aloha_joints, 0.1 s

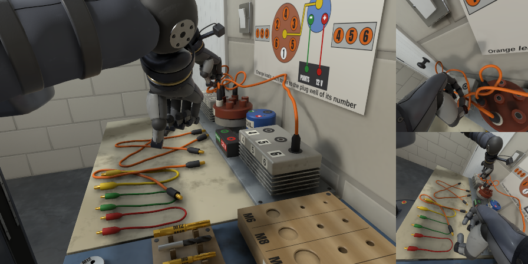R joints 30 80 -26 113 115 -75 -41, 391 -307 143, -16 7 -98, 34 94 1, 11, tips 17 28 107, 17 66 107, 6 43 74, -10 40 66, -21 39 59. L joints 88 22 -91 95 51 -103 117, 594 94 134, 9 -4 -99, -69 -72 -3, 0, tips 18 -37 106, 19 -52 108, 7 -43 69, -10 -40 61, -21 -40 55. Torso joints 705. Base. Camera 372 -721 321, 18 91 -37, 98 -21 -6
[1.532, 0.381, -1.587, 1.657, 0.888, -1.791, 2.045, 0.00, 0.018, -0.037, 0.106, 0.019, -0.052, 0.108, 0.007, -0.043, 0.069, -0.010, -0.040, 0.061, -0.021, -0.040, 0.055, 0.519, 1.398, -0.459, 1.980, 2.016, -1.308, -0.721, 0.12, 0.017, 0.028, 0.107, 0.017, 0.066, 0.107, 0.006, 0.043, 0.074, -0.010, 0.040, 0.066, -0.021, 0.039, 0.059, 0.705, 0.000, 0.000, 0.000]

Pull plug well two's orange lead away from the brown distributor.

[1.553, 0.418, -1.578, 1.678, 0.885, -1.752, 1.974, 0.00, 0.021, -0.061, 0.090, 0.024, -0.031, 0.091, 0.007, -0.043, 0.066, -0.010, -0.040, 0.059, -0.021, -0.040, 0.054, 0.519, 1.398, -0.458, 1.982, 2.015, -1.307, -0.718, 0.12, 0.017, 0.028, 0.107, 0.017, 0.065, 0.107, 0.006, 0.043, 0.074, -0.010, 0.040, 0.066, -0.021, 0.039, 0.059, 0.705, 0.000, 0.000, 0.000]
